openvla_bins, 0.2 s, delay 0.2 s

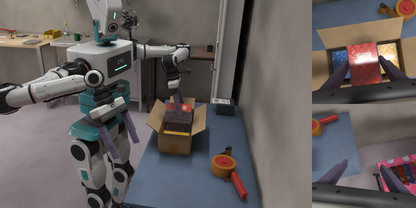R -105 150 914, 39 91 14, -53 34 -78, 103. L 129 23 1373, 24 90 36, -19 41 -89, 95. Base. Camera 773, 1 -91 -42

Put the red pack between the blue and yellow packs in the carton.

128 128 128 128 128 128 205 128 146 136 128 128 128 169 128 128 128
